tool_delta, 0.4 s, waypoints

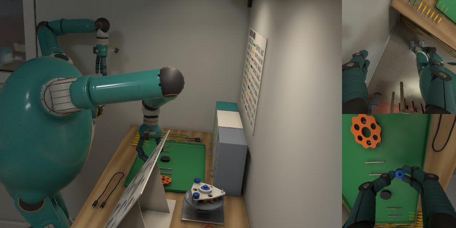R -46 627 1336, 1 100 -1, -100 1 9, 12, tips 0 -15 145, 12 14 146, -12 13 146. L -315 393 1761, 0 100 0, 34 0 -94, 126, tips 0 75 145, 12 -74 147, -12 -74 147. Base. Camera 691, 2 31 95, 100 -7 0

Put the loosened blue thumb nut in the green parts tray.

R490517541500499509488t500506498i500494498m500496499 L500500500500500500500 B500500500
